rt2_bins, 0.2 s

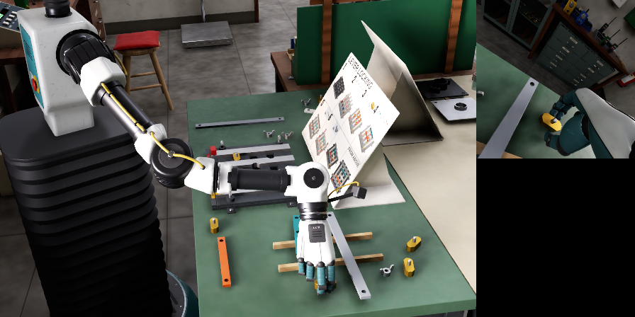R 296 -771 16, 0 -1 -100, -48 -88 1, 29, tips 15 25 124, 23 69 125, 6 69 126, -10 40 66, -21 39 60. Base. Camera -268 -1505 877, 39 77 -51, 87 -48 -5

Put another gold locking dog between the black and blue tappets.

0 128 128 128 128 128 128 178 128 128 128 128 128 128 128 128 128 128 128 128 128 128 128 128 128 128
